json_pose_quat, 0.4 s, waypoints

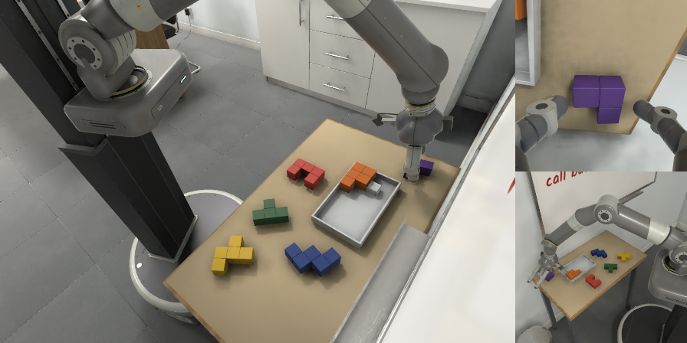R 780 111 46, 23 5 -97, 23 97 10, 74, tips 0 -50 175, 30 125 157, 0 47 178, -30 124 157. Base. Camera 595 -503 646, -28 62 -74, 95 28 -12
{"arm": {"position": [0.780, 0.111, 0.046], "rotation": [0.110, 0.118, 0.986, 0.037], "gripper": 0.074, "thumb": [0.000, -0.050, 0.175], "index": [0.030, 0.125, 0.157], "middle": [0.000, 0.047, 0.178], "ring": [-0.030, 0.124, 0.157]}, "base": [0.000, 0.000, 0.000]}

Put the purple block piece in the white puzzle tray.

{"arm": {"position": [0.780, 0.109, 0.033], "rotation": [0.112, 0.118, 0.986, 0.036], "gripper": 0.050, "thumb": [0.000, -0.038, 0.175], "middle": [0.000, 0.035, 0.178], "ring": [-0.030, 0.124, 0.158]}}
